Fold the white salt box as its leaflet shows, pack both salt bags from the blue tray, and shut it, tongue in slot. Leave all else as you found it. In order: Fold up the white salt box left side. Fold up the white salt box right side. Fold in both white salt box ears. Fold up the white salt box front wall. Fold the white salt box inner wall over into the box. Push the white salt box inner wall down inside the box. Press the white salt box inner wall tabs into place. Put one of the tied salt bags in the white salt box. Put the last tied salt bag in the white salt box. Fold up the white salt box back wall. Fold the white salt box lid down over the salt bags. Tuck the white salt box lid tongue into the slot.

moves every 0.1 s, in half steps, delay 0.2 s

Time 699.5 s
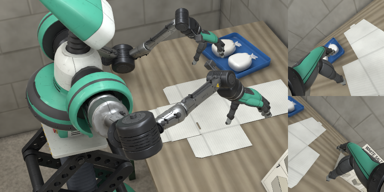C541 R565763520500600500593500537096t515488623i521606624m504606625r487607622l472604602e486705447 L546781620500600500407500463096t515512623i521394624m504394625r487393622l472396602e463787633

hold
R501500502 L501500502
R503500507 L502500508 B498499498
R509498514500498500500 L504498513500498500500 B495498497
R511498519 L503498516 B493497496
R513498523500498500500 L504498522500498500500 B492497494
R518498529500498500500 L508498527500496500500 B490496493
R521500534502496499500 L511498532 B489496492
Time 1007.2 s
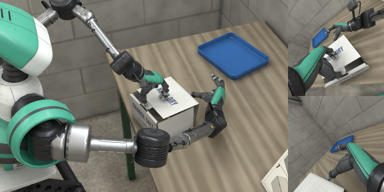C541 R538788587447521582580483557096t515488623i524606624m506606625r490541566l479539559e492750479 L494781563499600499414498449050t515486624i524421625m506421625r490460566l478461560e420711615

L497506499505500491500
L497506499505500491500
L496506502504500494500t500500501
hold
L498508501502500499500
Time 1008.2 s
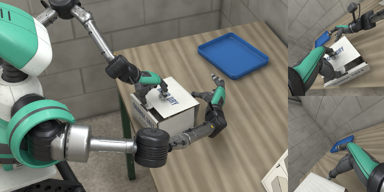C541 R538788587447521582580483557096t515488623i524606624m506606625r490541566l479539559e492750479 L493781563506600503414507449049t515485624i524421625m506420626r490460566l478461560e420710615

R501500502
hold
R500500500
hold
Lm500501499
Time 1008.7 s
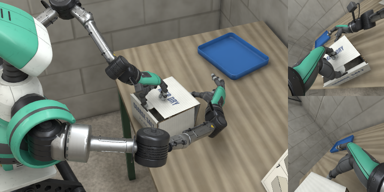C541 R538788587447521582580483557096t515488623i524606624m506606625r490541566l479539559e492750479 L493782563506600503414507449050t515486625i524421625m506420626r490460566l478461560e420710615

hold
hold
R502500499 L502502499t500500499
hold
R502500499 L504498498499500503500
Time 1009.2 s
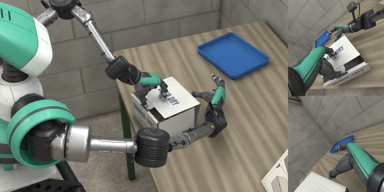C541 R538788587447521582580483557096t515488623i524606624m506606625r490541566l479539559e492750479 L493782563506600503414507449050t515486625i524421625m506421625r490460566l478461560e420710615

R503498496 L504496500497502504500t501500500m500499501
R503498496 L504494500e499496498
R503498496 L504496503499500503500e497492499
L504498505500500500500
R497500499498502501500t501500500 L504500505501500497500
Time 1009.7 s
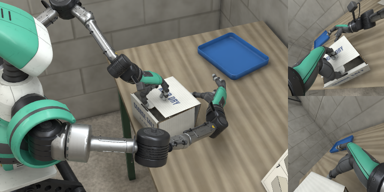C541 R539788586447521582580483557096t515488623i524606624m506606625r490541566l479539559e492750479 L494781563504600502413505450050t515486624i524421625m506421625r490460566l478461560e420710615

L502502504504500494500
R500498500 L501502502505500491500
L500504500506500490500t499499501
L499508498507500488500
Rt501499499 L497508499507500488500
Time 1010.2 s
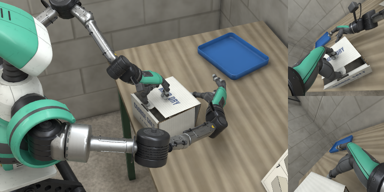C541 R539788586447522582581484556096t515489623i524606624m506606625r490541566l479539559e492750478 L495781564509599505414510450051t515487624i524421625m506421626r490460566l478461560e420710615

L497506499506500488500t500498500
Rt501497498 L499506498505500491500
Rt501495498 L500506500505500493500
hold
Rt501495498 L500502500
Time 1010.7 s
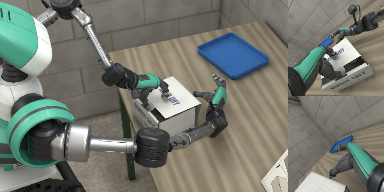C541 R539788586447522582581484556096t515489622i524606624m506606625r490541566l479539559e492750478 L495783564519598510415521451050t515485625i524421625m506421626r490460566l478461560e421709613

hold
hold
hold
Lt500500499
hold
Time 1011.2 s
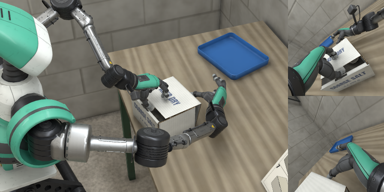C541 R539788586447522582581484556096t515489622i524606624m506606625r490541566l479539559e492750479 L495783564520597511416523451050t515485625i524421625m506421626r490460566l478461560e421710613

L500502500503500496500
L500504500504500494500
R497500499t502495498 L500506500505498491500t501500501
L503506501506498490500
R496500500498500501500 L503508501506500490500e506500490
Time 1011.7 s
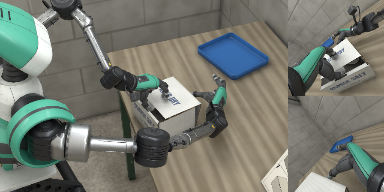C541 R539788586447522582581484556096t515489622i524606624m506606625r490541566l479539559e492750479 L495783564523597513416526452050t515486624i524421625m506421626r490460566l478461560e421710613

R495500498496500502500 L505506502505500491500
R495500498496500502500 L505504502503500492500
R494498496496502502500t502494498 L504502503505500493500e505514502
R491496495496502502500 L504500503505500493500t501498500e505522506
R489496496496502502500e502484486 L504500503505498491500t501497500
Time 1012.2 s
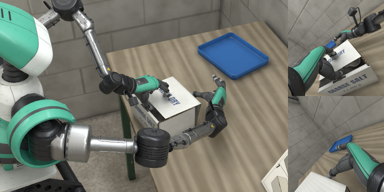C541 R538788586448523582581486556096t515490623i524606624m506606625r490541566l479539559e492749478 L497784564530594517419534453052t515488625i524421625m506421626r490460566l478461560e423710611

R490498494496502502500 L504498500505500491500
R493496495496502502500t503495498 L504496498504500494500t500495500
R494496496 L501498497502500495500i500502500m500502499
R496496497498500501500t504495498 Lt500492499i500504500m500504499r500500498l501499498
L500502500502500499500t501489499i500505500m500505499r500500497
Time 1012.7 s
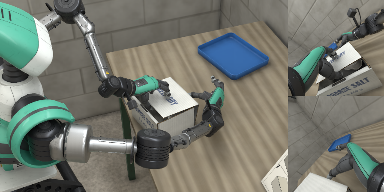C541 R537788585449525582583488555096t514489623i524606624m506606625r490541566l479539559e492746474 L498784565535591520421541454052t515488625i524421625m506420625r490460566l478461560e424712611

Rt505494498 Lt501492499i500503500r500500497l501500497
Lt501495500r500500497l500500498
Lt500497500i500501500m500503500r500500497l500500498
Rt505494498 Lt500499500l500500498
Rt505493498 Lt500499500m500502500r500499499l500499499
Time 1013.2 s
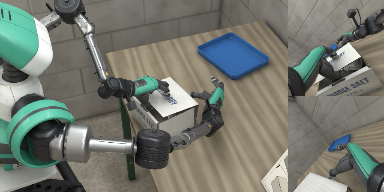C541 R537788585449525582583488555096t514490623i524606624m506606625r490541566l479539559e492746474 L498783564537590521422543454047t515484624i524424625m506422625r490460562l479460556e424713610

Lt500499500i499500500r500499500
Rt505494498 Li500499500m500501500r500499502l500500501
Lt500498500l500501502
R496496500 Lt500498500r499500502
L500500500l500500502
R498498501 L498498501497500504500r500501501
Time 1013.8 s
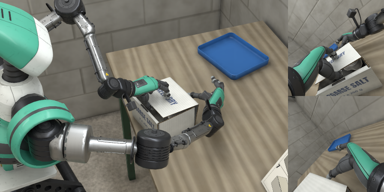C541 R537788585449525582583488555096t516489623i524606624m506606625r490541566l479539559e492746474 L498784564537590521422543454049t515487624i524423625m506422625r491459562l478460556e424713610

R499498503502498499500 L495494498495498507500t500498500r500500501
R499498503 L493494495493498512500r500500501
R501498502503498501500t503496498 L493492495492500515500
R501500502t501497498 L492490493490500516500
R501500502 L492488493488500517500
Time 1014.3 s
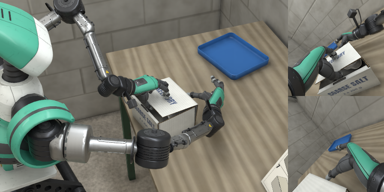C541 R537788585449525582582487555096t518486622i524606624m506606625r490541566l479539559e492746474 L497783564532593519420538453051t515487624i524422625m506421625r490459564l478460558e424712611

R502500499500500500500t499501501 L491486495489500519500t500497500
Rt497503502 L490486494491500518500
R497500499t497503502 L487488491493500512500t500498500
R496500500498500501500t496503501 L483492488i500499500m500499500
R496498497t498501500 L479494488501500497500t500501500i500498500r500500502l500500501
